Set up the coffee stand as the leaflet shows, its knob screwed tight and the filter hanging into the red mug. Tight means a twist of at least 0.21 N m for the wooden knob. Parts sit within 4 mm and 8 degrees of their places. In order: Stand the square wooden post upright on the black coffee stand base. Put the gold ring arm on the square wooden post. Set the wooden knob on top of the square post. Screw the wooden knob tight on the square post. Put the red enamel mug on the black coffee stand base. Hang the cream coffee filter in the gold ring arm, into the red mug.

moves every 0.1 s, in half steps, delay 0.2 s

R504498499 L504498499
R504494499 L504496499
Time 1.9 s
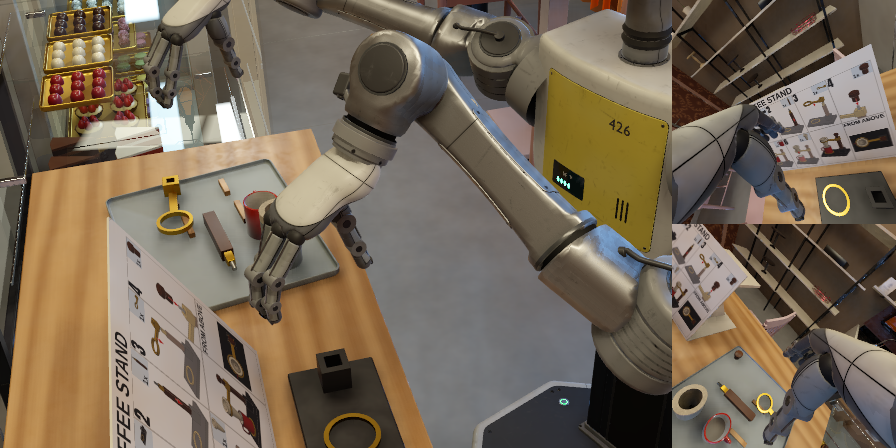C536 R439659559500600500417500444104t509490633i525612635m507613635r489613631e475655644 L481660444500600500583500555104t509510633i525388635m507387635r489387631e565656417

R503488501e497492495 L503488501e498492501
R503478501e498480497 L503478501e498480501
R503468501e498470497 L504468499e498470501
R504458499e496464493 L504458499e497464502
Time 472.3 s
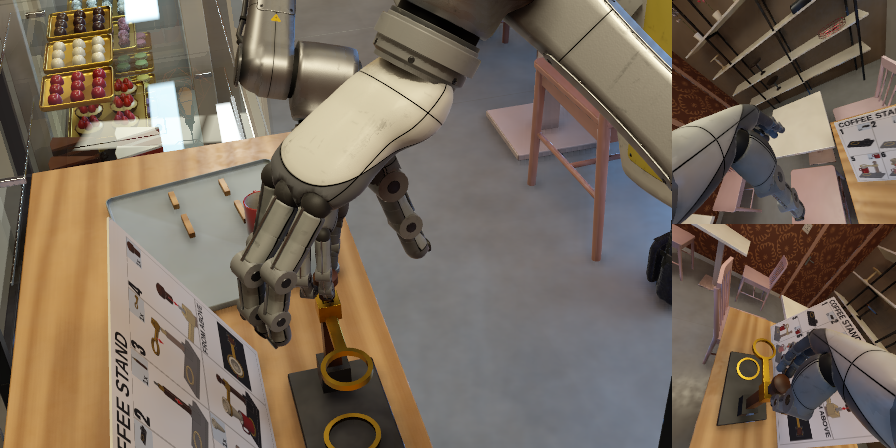C536 R483680471500600500473500404035t514525634i526576635m506576635r489543571e485583568 L491603375500600500583500556104t509510633i525388635m507387635r489387631e575600347

Rt501503501i500496501m500496501
Rt501504500i500495500m500496500
Rt501505500i500494500m500494500
Rt500503499i500497499m500498499
Rt501509498i499495499m500496499r500500498
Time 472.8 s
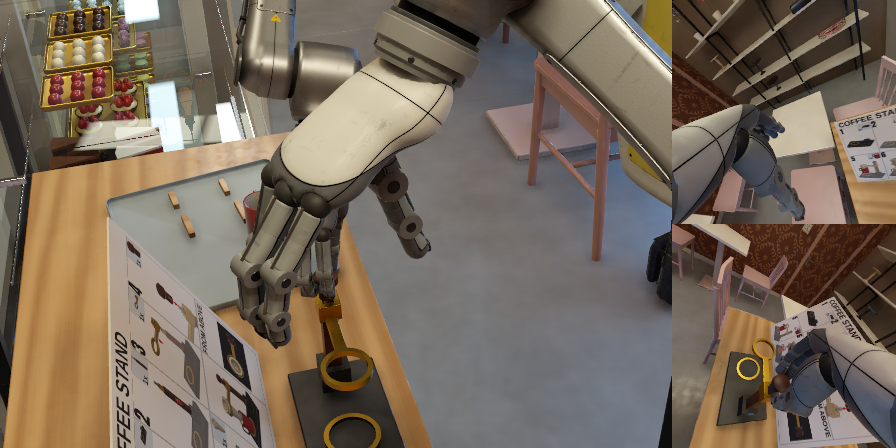C536 R483680471500600500473500404026t515529634i526571636m506571635r489543571e485583568 L491603375500600500583500556104t509510633i525388635m507387635r489387631e575600347

Rt501518495i499492497m500493497r500500497
Rt502523493i498489497m500490496r500500497
Rt502522493r500500497
Rt501515496i499492498m500493497r500500497
Rt501513497i499493498m500493498r500500497
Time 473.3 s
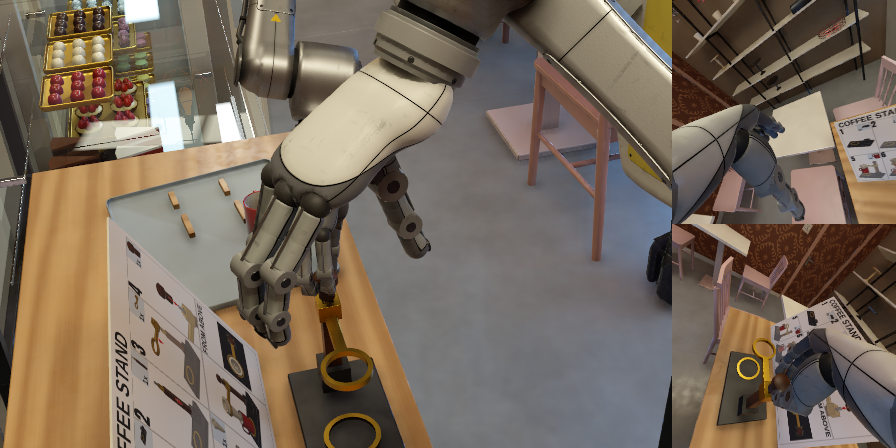C536 R483680471500600500473500404022t515532634i525569635m507570635r489544568e485583568 L491603375500600500583500556104t509510633i525388635m507387635r489387631e575600347

Rt500512497m500494498r500500497
Rt500512497i499494498r500501497
Rt500506499i500497499m500497499r500500499
Rt500501500i501500500m500500499r500500502
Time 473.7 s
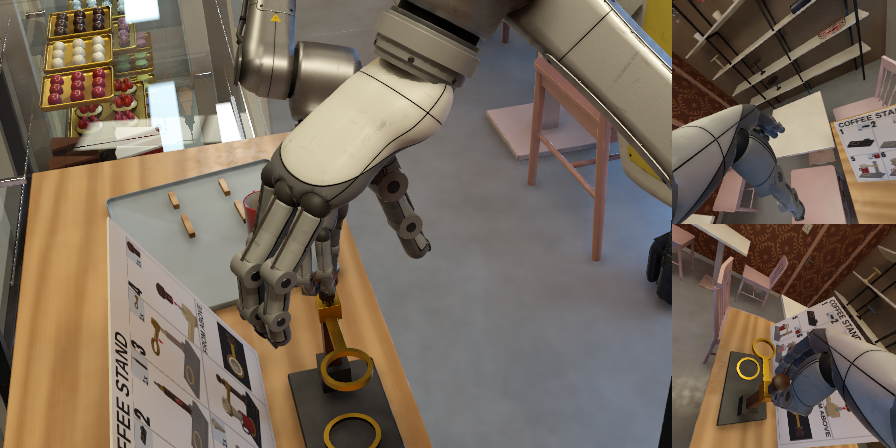C536 R483680471500600500473500404022t515531634i526569635m507570635r489544563e485583568 L491603374500600500583500556104t509510633i525388635m507387635r489387631e575600347

Rt500500499i500501500m500501500
Rt500500499m500501500
Rt500499500i499501500m500501500
Ri500502500m500502500
Rt499496500i500505500m500505500
Rt499496500i500506500r500500503
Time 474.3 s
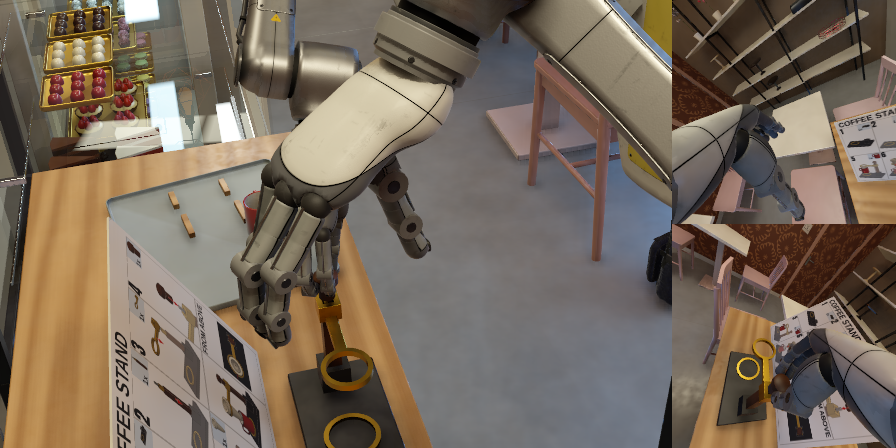C536 R483680471500600500473500404027t515528634i526571635m507572635r489544566e485583568 L491603374500600500583500556104t509510633i525388635m507387635r489387631e575600347

Rr500500504
Rt500499500r500500504
Rr500500503
hold
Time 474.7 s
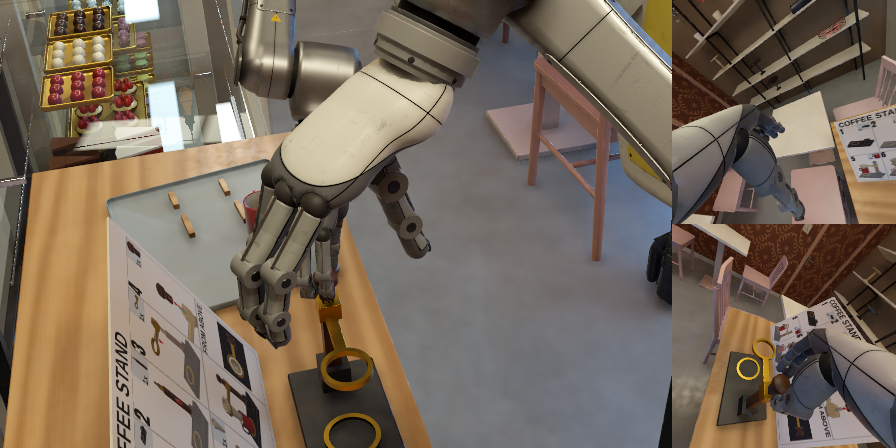C536 R483680471500600500473500404036t514525634i526576635m507576635r489544569e485583568 L491603374500600500583500556104t509510633i525388635m507387635r489387631e575600347

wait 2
Rt500503500i500497500m500497500
Rt501504500i500495500m500495500
Rt501504500
Rt501504500i500495500m500495500
hold
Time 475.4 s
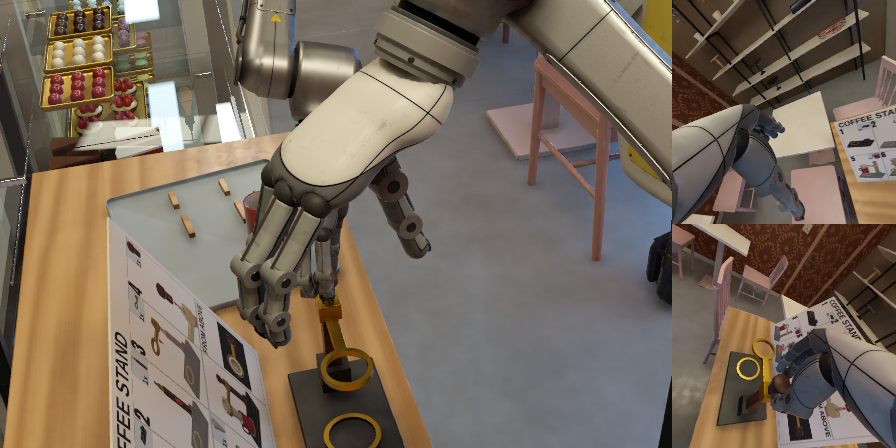C536 R483680471500600500473500404029t515528634i526573635m507573635r489544571e485583568 L491603374500600500583500556104t509510633i525388635m507387635r489387631e575600347

Rt500499500i499500500m499500500
Rt500507498i499497499m500497498r500500499
Rt501515496i499494498m500494497r500500497
Rt502521494i499491497m500491496
Rt501514496i499494498m500493498r500500497
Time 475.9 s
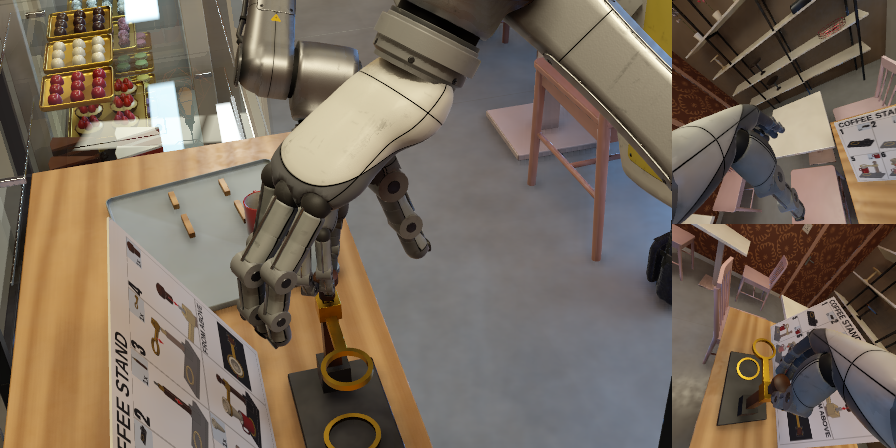C536 R483680471500600500473500404023t515530634i525569635m507570634r489544570e485583568 L491603374500600500583500556104t509510633i525388635m507387635r489387631e575600347

Rt501514496i499493498r500500497
Rt501514496m500493498r500500497
Rt501514496r500500497
Rt501515496r500501497
Rt501515496r500501497
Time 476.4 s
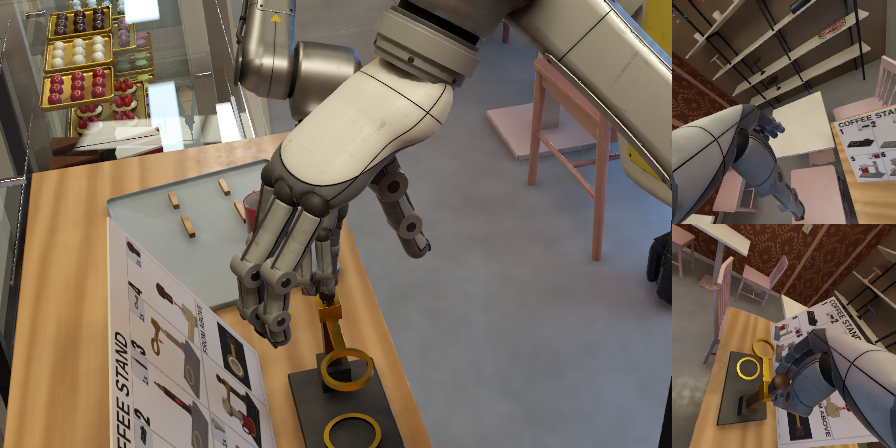C536 R483680471500600500473500404022t515531633i525569635m507570635r489544566e485583568 L491603375500600500583500556104t509510633i525388635m507387635r489387631e575600347

Rt500507498i500496499m500496499r500500499
Rt500500499i500499500m500499500r500499502
Rt500499500i500501500m500501500
hold
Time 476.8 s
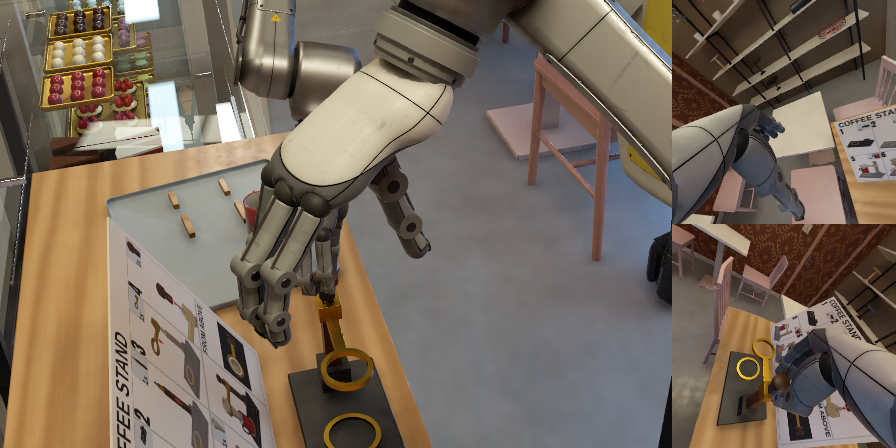C536 R483680471500600500473500404024t515530634i526569635m507570635r489544563e485583568 L491603375500600500583500556104t509510633i525388635m507387635r489387631e575600347

Rt500500501i500502500m500502500
Rt500499500
Rt500497500i500504500m500504500
hold
Ri500503500m500503500r500500502
Ri500502500m500502500r500500504
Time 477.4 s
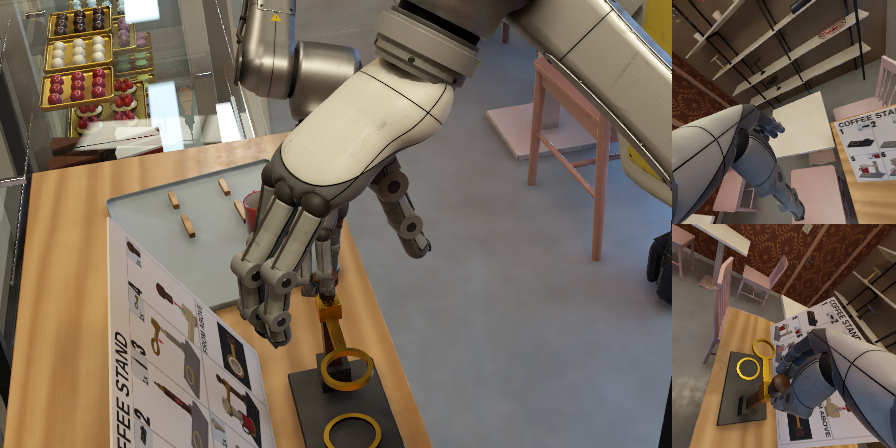C536 R483680471500600500473500404030t515527634i526573635m507573635r489544565e485583568 L491603375500600500583500556104t509510633i525388635m507387635r489387631e575600347

Rt500499500i500502500r500500505
hold
Rm500501500r500500502
Rr500500501
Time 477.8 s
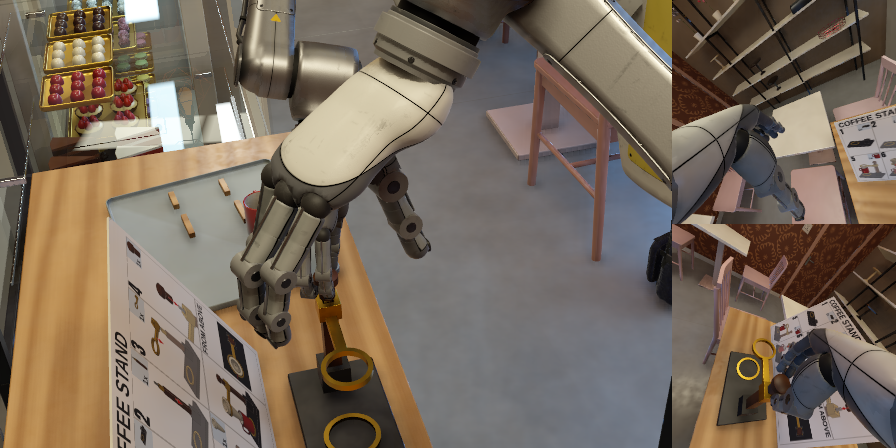C536 R483680471500600500473500404035t514525634i526576635m507576635r489544570e485583568 L491603375500600500583500556104t509510633i525388635m507387635r489387631e575600347

Rt500503500i500498500m500497500r500500501
Rt501504500i500496500m500496500
Rm500496500
Rt500503500i500496500m500496500
Rt500503500i500496500m500496500
Rt500499500i500499500m500499500
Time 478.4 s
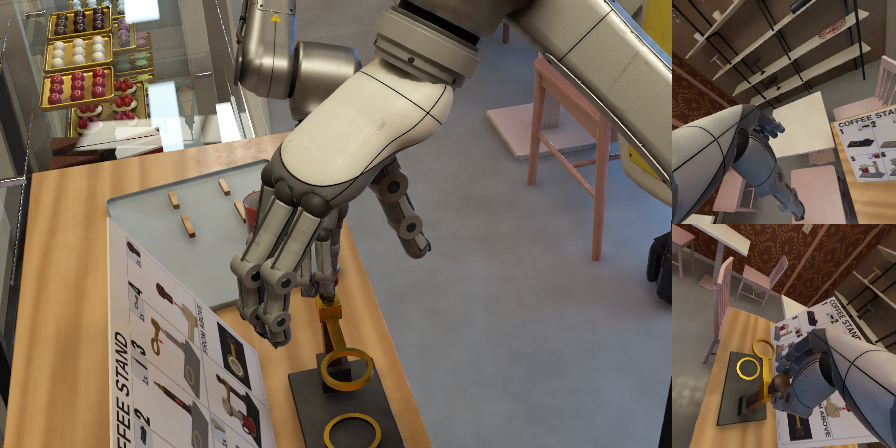C536 R483680471500600500473500404029t515528634i526573635m507573635r489544571e485583568 L491603374500600500583500556104t509510633i525388635m507387635r489387631e575600347

Rt500507499i499498500m500497499r500500499
Rt501515496i499495498m499494497r500500497
Rt502520494i499492498m499492497
Rt501519494m500492497r500500497
Rt501520494i499491498m500490497r500500497
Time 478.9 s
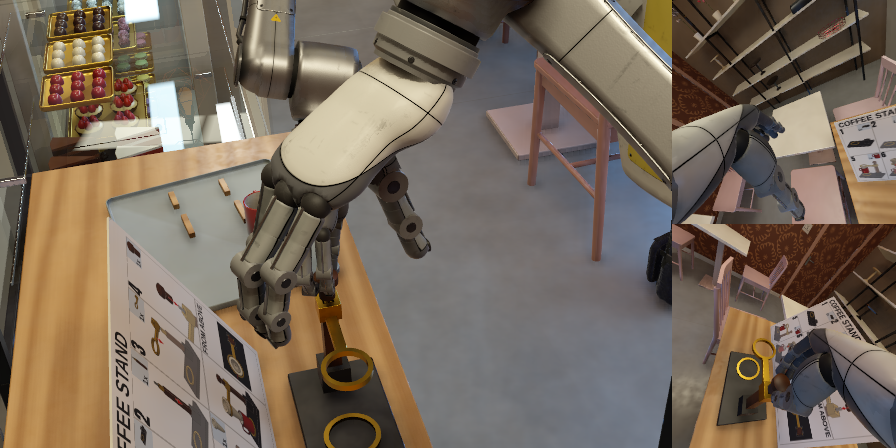C536 R483680471500600500473500404023t515531634i525570635m506570635r489544569e485583568 L491603375500600500583500556104t509510633i525388635m507387635r489387631e575600347

Rt501514496i499493498m500492498r500500497
Rt501514496r500500497
Rt501514496r500501497
Rt500514497i499494499m500494498r500501497
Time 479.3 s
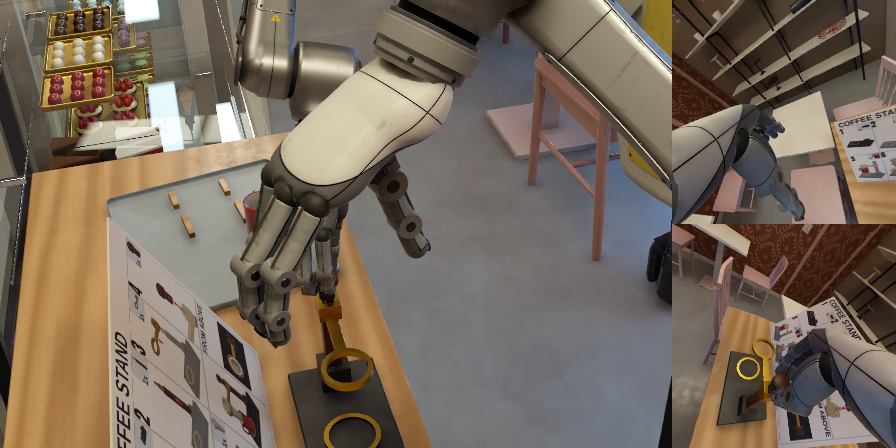C536 R483680471500600500473500404022t515531634i526569635m507569635r489544566e485583568 L491603375500600500583500556104t509510633i525388635m507387635r489387631e575600347

Rt500507498i499497499m500497499r500500499
Rt500501500i500500499m500500501r500499502
Rt500500499i500501500m500501500
Rt500500499
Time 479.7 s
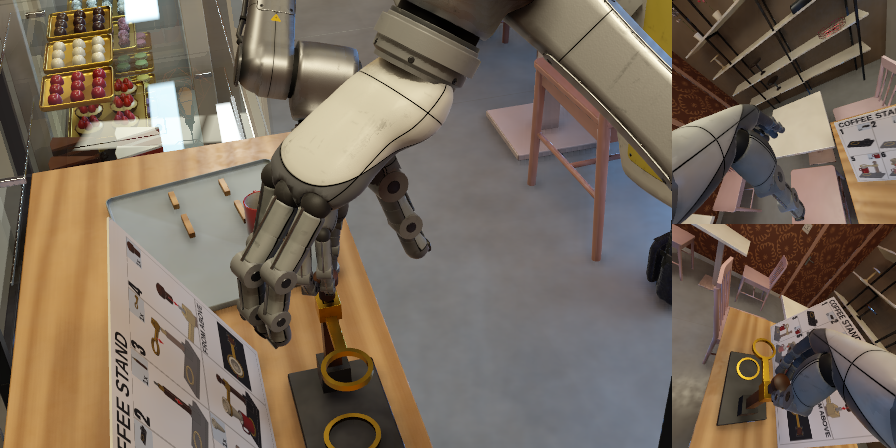C536 R483680471500600500473500404023t515531634i525569635m507570635r489544563e485583568 L491603375500600500583500556104t509510633i525388635m507387635r489387631e575600347

Rt500500499i500501500m500501499
Rt500499500i500501500m500501500
Rt499496500i500504500m500505500
Rm500504500
Ri500503500m500504500r500500501
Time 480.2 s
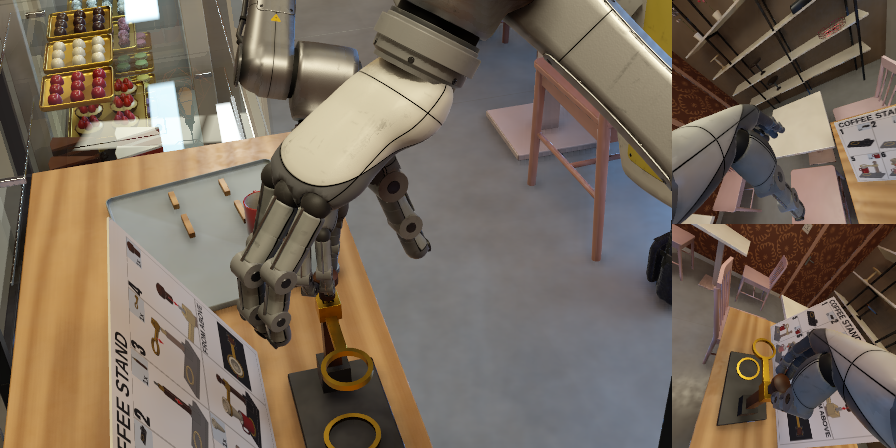C536 R483680471500600500473500404028t515528633i526572635m507572635r489544565e485583568 L491603374500600500583500556104t509510633i525388635m507387635r489387631e575600347

Ri500502500r500500503
Ri500502500r500500505
Rt500500501
Rr500500503
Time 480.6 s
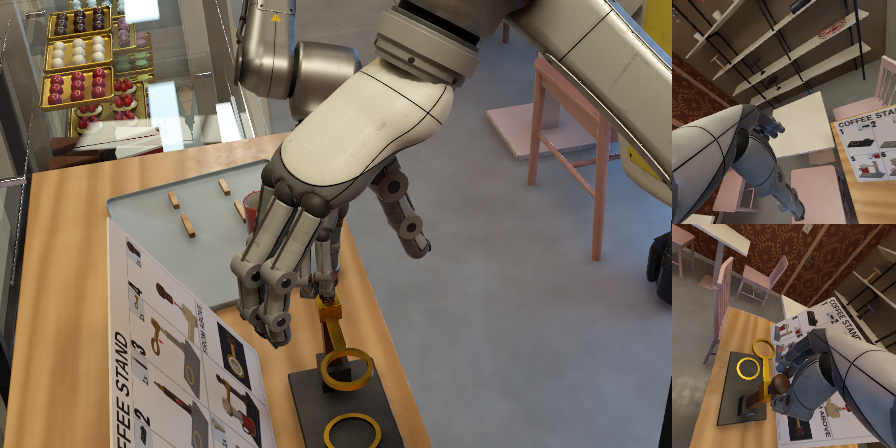C536 R483680471500600500473500404035t514525633i526575635m507576635r489543568e485583568 L491603374500600500583500556104t509510633i525388635m507387635r489387631e575600347

hold
Rt500502500i500498500m500497500r500500501
Rt501505500i500496500m500495500
Rt501505500
Rt501505500i500496500m500495500
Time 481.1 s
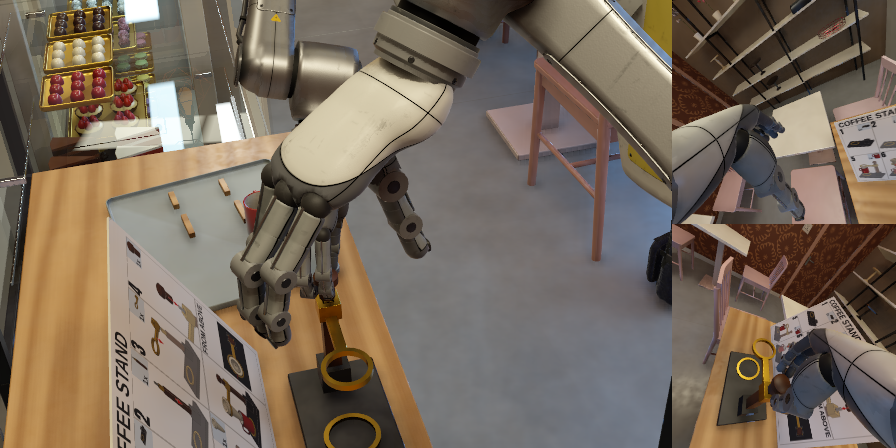C536 R483680471500600500473500404031t515527634i526574635m507574635r489543571e485583568 L491603374500600500583500556104t509510633i525388635m507387635r489387631e575600347

Rt500499500i500496500
Rt500501500i500501501m500499500
Rt501509497i499498499m500497498r500500499
Rt501515496i499496498m500495497r500500497
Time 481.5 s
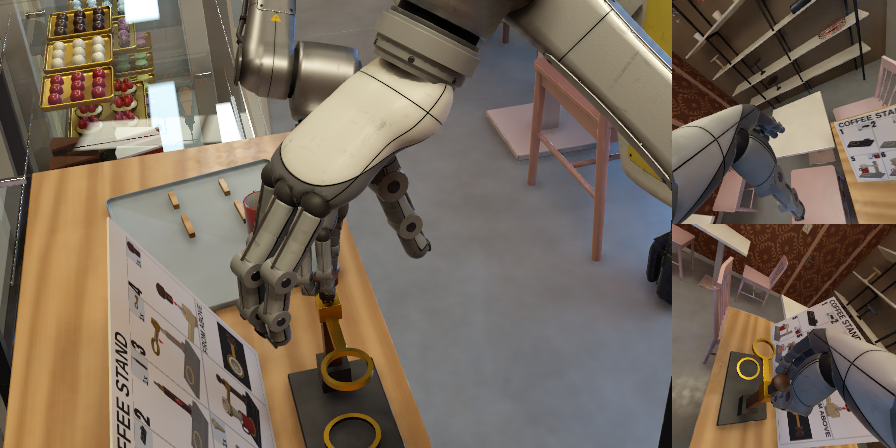C536 R483680471500600500473500404026t515529634i526571636m507570635r489543571e485583568 L491603374500600500583500556104t509510633i525388635m507387635r489387631e575600347

Rt501511497i499497499m500496498
Rt501511497i500496499m500494498r500500497
Rt501513497i500495499m500493498r500500497
Rt501516496i499494499m500492498r500500497
Rt501516496r500500497
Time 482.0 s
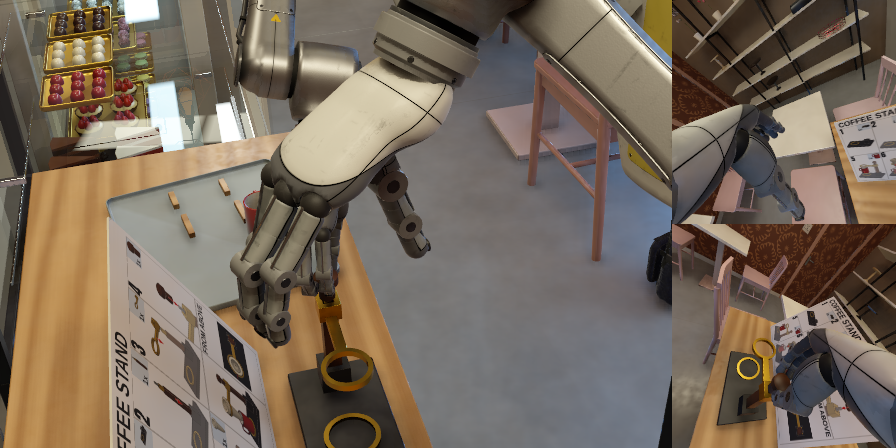C536 R483680471500600500473500404023t515531634i525570635m507570635r489543568e485583568 L491603375500600500583500556104t509510633i525388635m507387635r489387631e575600347

Rt500508498i499497499m500496498r500500499
Rt500499500i501500500m500500499r500500502
Ri501501500m500501500
Rt500499500i500501500m500501500
